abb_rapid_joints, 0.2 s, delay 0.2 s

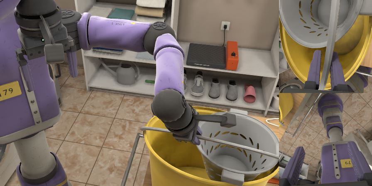R joints 117 2 -69 78 -66 115 -93, 273 48 569, 0 0 -100, 0 -100 0, 68. L joints 91 54 -98 91 64 -105 70, 375 329 349, -4 56 -83, 55 -68 -48, 14. Torso joints 625. Camera 726 -54 867, -67 42 -61, 54 84 0
T_ROB_R: MoveAbsJ [117.5,2.4,-68.6,78.5,-65.6,115.2,-93.2], vmax, fine, tool0;
T_ROB_R: g_MoveTo 68.0;
T_ROB_L: MoveAbsJ [91.4,53.5,-97.9,90.7,64.4,-105.1,69.7], vmax, fine, tool0;
T_ROB_L: g_MoveTo 13.8;
Set_torso [625.1];

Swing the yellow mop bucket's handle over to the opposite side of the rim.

T_ROB_R: MoveAbsJ [117.4,2.6,-68.6,78.5,-65.7,115.3,-93.4], vmax, fine, tool0;
T_ROB_L: MoveAbsJ [93.0,71.6,-92.4,103.6,66.4,-95.6,68.2], vmax, fine, tool0;
T_ROB_L: g_MoveTo 13.3;
